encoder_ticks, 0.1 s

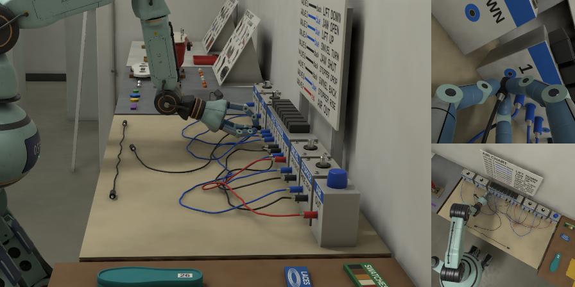R joints -22 59 103 25 -63 52, 638 175 832, 95 -2 -31, 15 -86 49, 9, tips 0 -13 145, 11 6 145, -9 6 145. Torso joints 280. Base. Camera 401 -1763 1344, 7 96 -28, 100 -6 2
1800,2719,3219,2336,1334,2636,9,0,-13,145,11,6,145,-9,6,145,280,0,0,2048

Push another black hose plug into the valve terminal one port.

1805,2719,3217,2325,1337,2637,0,0,0,138,-5,-3,134,7,-4,134,280,0,0,2048
